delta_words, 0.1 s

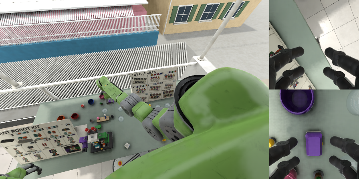R -223 796 443, 1 100 0, 20 0 -98, 51, tips 18 -34 147, 18 33 146, -18 34 147, -18 -34 147. L -548 701 -85, -1 100 -1, -31 -1 -95, 32, tips 18 24 147, 18 -24 147, -18 -24 146, -18 24 147. Base. Camera 844, 0 82 58, 100 0 0

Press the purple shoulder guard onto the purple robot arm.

R down 24 tipaway 0 open 1t500500500i500500500m500500500r500499500 L right 0 close 1t500499499i500500500m500500500r500499500 B500500500
